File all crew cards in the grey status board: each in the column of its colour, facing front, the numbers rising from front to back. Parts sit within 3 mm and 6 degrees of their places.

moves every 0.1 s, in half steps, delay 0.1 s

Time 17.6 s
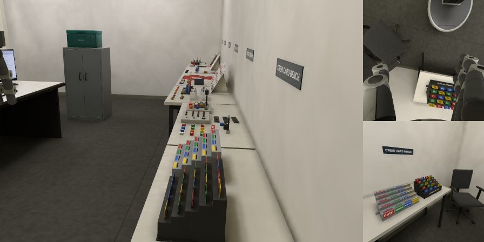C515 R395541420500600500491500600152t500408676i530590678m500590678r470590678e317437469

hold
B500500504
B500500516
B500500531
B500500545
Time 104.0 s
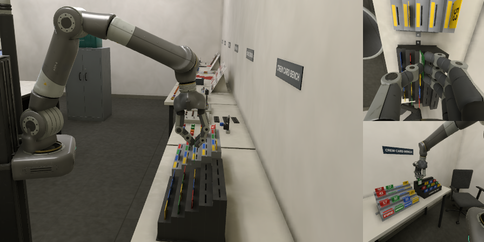C515 R516593531516599499598484492000t500489676i530509677m500509678r470510677e410495538

R483502604
R482504603
R480502604
R482502606
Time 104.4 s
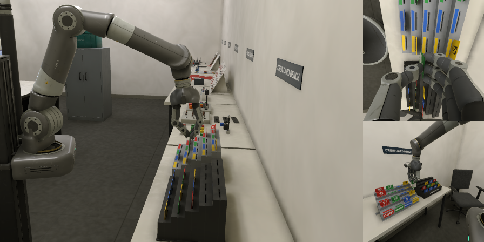C515 R512593554516599498598484492000t500489676i530509677m500509678r470510677e407494543

R483504604
R483506604
R483510601
R483522596
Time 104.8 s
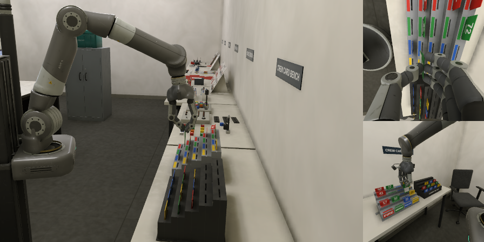C515 R508594577516599498598484492000t500489676i530509677m500509678r470510677e408494549

R485538586
R490550562
R495552535
R497542514e517508500
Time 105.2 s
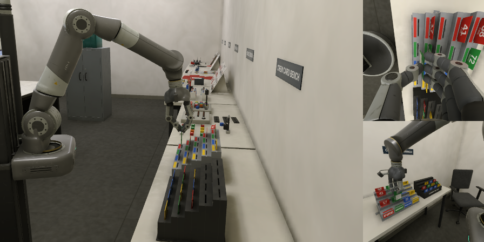C515 R505603594516599498598484492000t500489676i530509677m500509678r470510677e413497554

R497528503e511504495
R500512497
hold
R500500500
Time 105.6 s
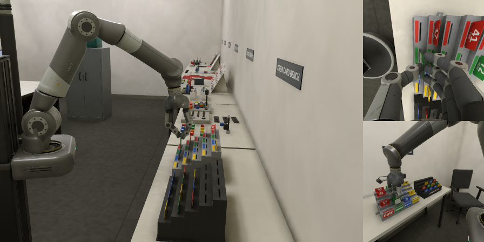C515 R505608595516599499598484492000t500489676i530509677m500509678r470510677e415498553

hold
R500502500
R500510500
R499518499501502499500
R499524499500502497500
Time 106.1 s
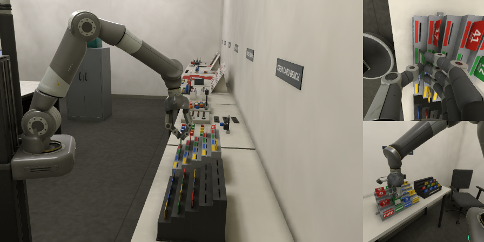C515 R505611595517599499598483492000t500489676i530509677m500509678r470510677e416498553

R499528499499502493500
R499532501498500483500
R496532501496498476500
R494528500498498472500
